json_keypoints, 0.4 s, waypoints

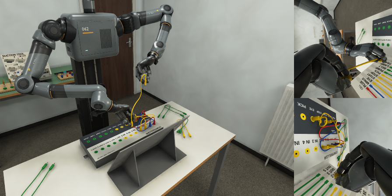R 434 -3 188, 59 28 -75, -45 89 -2, 5, tips 17 36 124, 24 56 124, 6 58 125, -14 43 57. L 417 108 405, 65 -35 -67, 47 88 0, 5, tips 17 -34 124, 24 -55 125, 6 -56 125, -13 -41 59. Base. Camera 1104 -448 763, -68 57 -46, 63 77 2
{"right": {"points": [362.9, -36.5, 278.5, 439.7, -13.7, 188.2, 428.6, 8.2, 187.7], "thumb": [17.0, 35.7, 123.7], "index": [24.3, 55.7, 124.5], "middle": [5.6, 57.8, 125.2], "ring": [-13.6, 43.2, 56.9]}, "left": {"points": [339.1, 150.6, 486.0, 423.4, 119.5, 405.4, 411.4, 97.2, 405.5], "thumb": [17.3, -33.7, 123.6], "index": [24.2, -55.1, 124.5], "middle": [5.6, -56.0, 124.9], "ring": [-13.4, -41.5, 58.7]}, "base": [0.0, 0.0, 0.000]}

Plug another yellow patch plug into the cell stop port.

{"right": {"points": [323.3, -16.7, 245.9, 395.9, 9.7, 153.5, 386.2, 27.1, 153.0], "thumb": [17.1, 44.7, 120.9], "index": [24.3, 52.3, 123.4], "middle": [5.6, 52.1, 123.0], "ring": [-13.5, 43.2, 56.9]}, "left": {"points": [268.2, 216.5, 388.3, 353.5, 190.1, 307.5, 345.5, 171.7, 307.6], "thumb": [17.3, -41.8, 121.6], "index": [24.2, -52.1, 123.5], "middle": [5.6, -51.0, 122.9], "ring": [-13.4, -42.5, 57.7]}}
